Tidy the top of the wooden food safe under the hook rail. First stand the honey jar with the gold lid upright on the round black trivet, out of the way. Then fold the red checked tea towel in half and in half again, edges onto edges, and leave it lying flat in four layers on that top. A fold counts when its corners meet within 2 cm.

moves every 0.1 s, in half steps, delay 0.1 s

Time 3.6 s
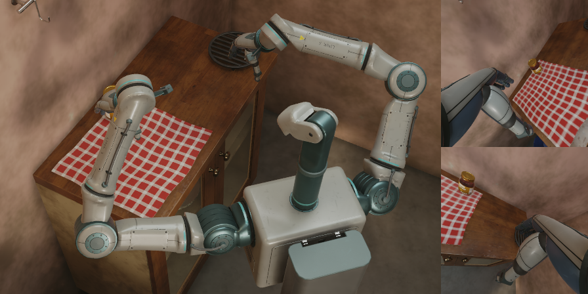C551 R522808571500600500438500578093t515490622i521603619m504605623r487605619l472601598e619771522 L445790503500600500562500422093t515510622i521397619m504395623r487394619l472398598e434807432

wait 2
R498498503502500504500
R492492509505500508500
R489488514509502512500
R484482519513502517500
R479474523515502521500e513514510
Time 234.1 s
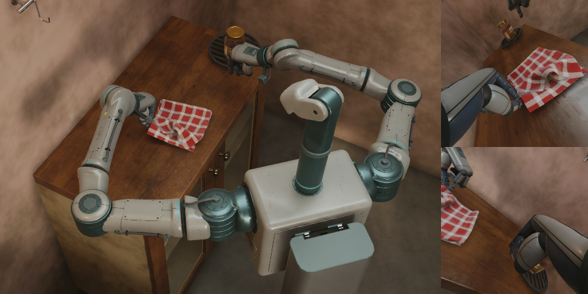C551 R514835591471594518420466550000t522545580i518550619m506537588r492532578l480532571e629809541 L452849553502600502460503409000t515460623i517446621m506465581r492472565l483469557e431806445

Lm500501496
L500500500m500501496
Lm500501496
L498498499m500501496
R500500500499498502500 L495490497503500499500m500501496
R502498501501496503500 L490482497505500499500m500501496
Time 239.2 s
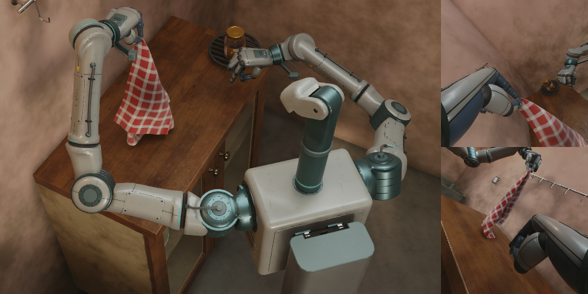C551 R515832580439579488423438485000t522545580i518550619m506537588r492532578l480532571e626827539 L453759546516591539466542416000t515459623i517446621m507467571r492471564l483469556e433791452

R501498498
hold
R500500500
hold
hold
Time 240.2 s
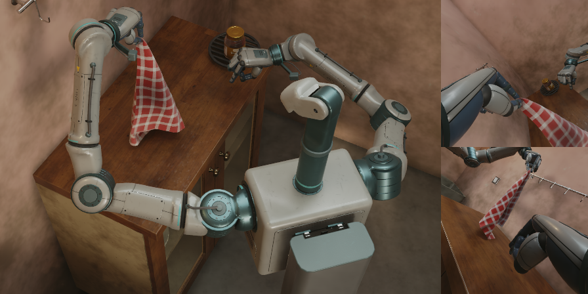C551 R515832580439579488423438485000t522545580i518550619m506537588r492532578l480532571e626827539 L453759546516591539466542416000t515459623i517446621m507467571r492471564l483469556e433791452

hold
hold
hold
hold
hold
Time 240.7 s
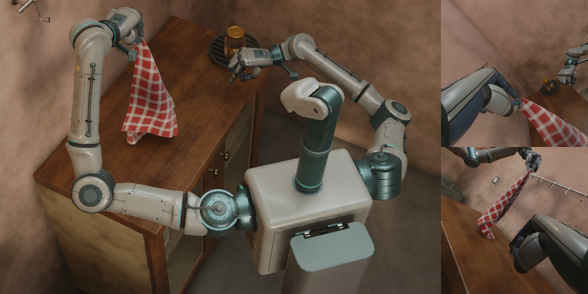C551 R515832580439579488423438485000t522545580i518550619m506537588r492532578l480532571e626827539 L453759546516591539466542416000t515459623i517446621m507467571r492471564l483469556e433791452

hold
hold
hold
hold
hold
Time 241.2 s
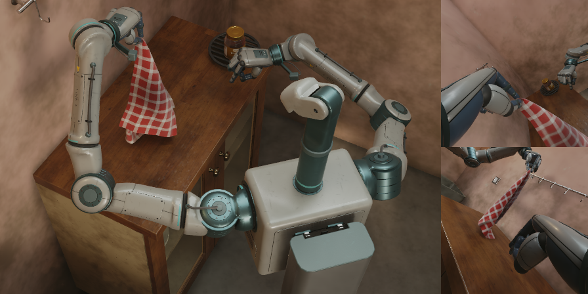C551 R515832580439579488423438485000t522545580i518550619m506537588r492532578l480532571e626827539 L453759546516591539466542416000t515459623i517446621m507467571r492471564l483469556e433791452

hold
hold
hold
hold
hold
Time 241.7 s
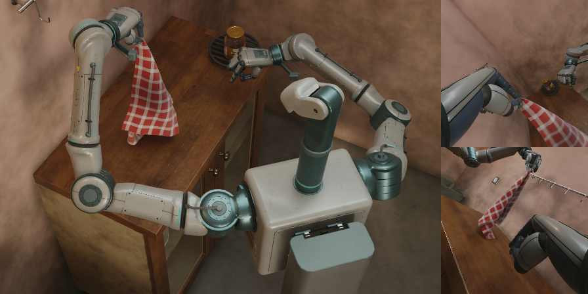C551 R515832580439579488423438485000t522545580i518550619m506537588r492532578l480532571e626827539 L453759546516591539466542416000t515459623i517446621m507467571r492471564l483469556e433791452

hold
hold
hold
hold
hold
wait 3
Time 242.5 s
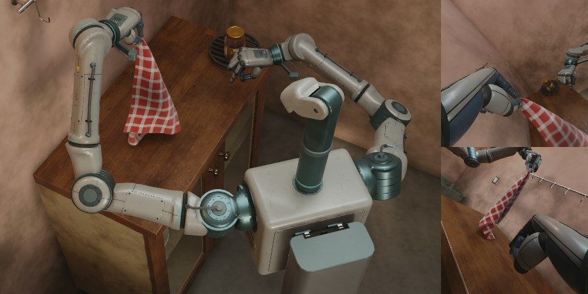C551 R515832580439579488423438485000t522545580i518550619m506537588r492532578l480532571e626827539 L453759546516591539466542416000t515459623i517446621m507467571r492471564l483469556e433791452

hold
hold
hold
hold
hold
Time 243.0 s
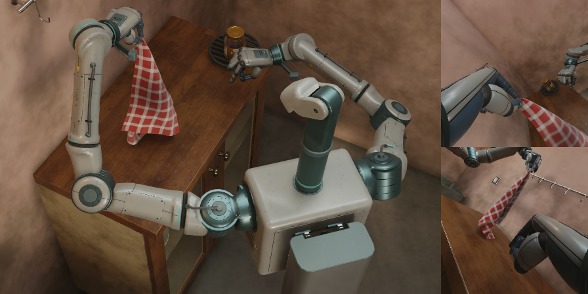C551 R515832580439579488423438485000t522545580i518550619m506537588r492532578l480532571e626827539 L453759546516591539466542416000t515459623i517446621m507467571r492471564l483469556e433791452

hold
hold
hold
hold
hold
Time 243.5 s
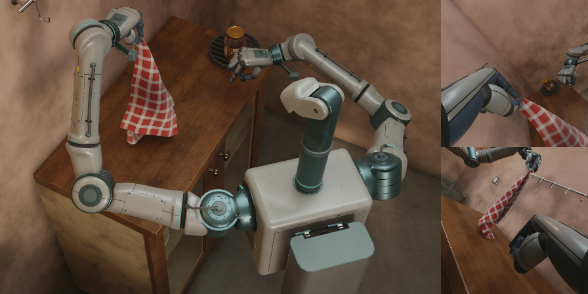C551 R515832580439579488423438485000t522545580i518550619m506537588r492532578l480532571e626827539 L453759546516591539466542416000t515459623i517446621m507467571r492471564l483469556e433791452

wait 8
Rt499500503i499503501
Rt498496518i498517504
Rt495477536i497536503l501500500
Rt495455537i499543499
Rt496451523i500536496l501500500
Rt498466507l501500500
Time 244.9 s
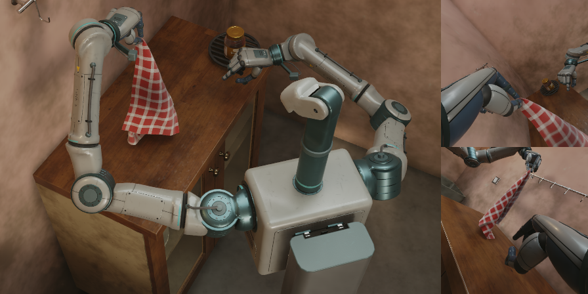C551 R515832580439579488423438485020t517525615i515583623m506537587r492532578l481532571e626827539 L453759546516591539466542416000t515459623i517446621m507467571r492471564l483469556e433791452

Rt499484500
hold
Rt500499499i500499500
R497498498497502498500t500511500i500489503
R489496496492506498500t500512500
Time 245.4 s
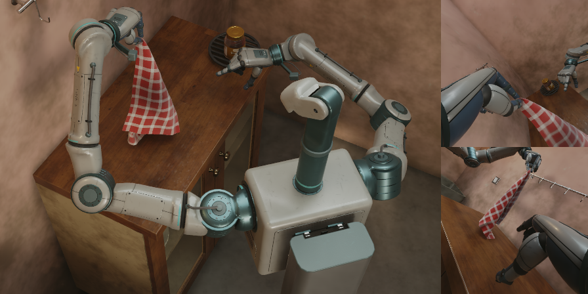C551 R515832580439579488423438485064t515491622i516603619m506537587r492532578l481532571e626827539 L453759546516591539466542416000t515459623i517446621m507467571r492471564l483469556e433791452

R481494493488508497500t500512500
R476494493483508497500t500511500i500493502
R475492492481510496500t500511500i500492501
R473494491480512495500t499509500i499491501
R471494490477514496500t500506500i499488501e490494505
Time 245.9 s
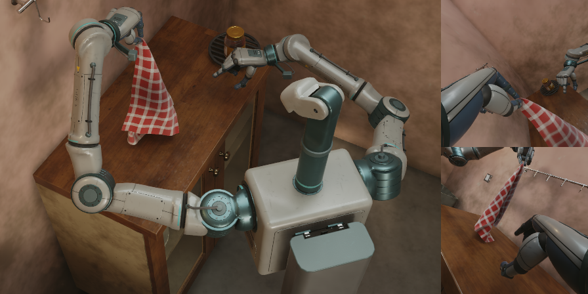C551 R510830578441579482420440499039t515509622i516588622m506537587r492532578l481532571e624825540 L453759546516591539466542416000t515459623i517446621m507467571r492471564l483469556e433791452

R470494491477514496500t500504500i499485501
R468496490475514495500t500504500i500488500
R467496489475516495500t500505500i500494500
R468498488474516493500t500506500i500498500
R466498487474516493500t500507500i500499500
